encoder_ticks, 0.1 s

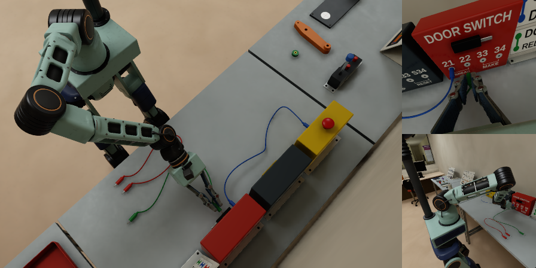R joints 48 69 49 116 -164 47 -60, 663 -51 70, 80 -4 -59, -4 -100 1, 11. Torso joints 399. Base. Camera 823 -237 1174, -30 28 -91, 73 69 -3
2589,2830,2606,3373,187,2578,1368,11,399,0,0,2048

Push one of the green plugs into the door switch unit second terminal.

2586,2830,2605,3365,191,2573,1367,0,399,0,0,2048
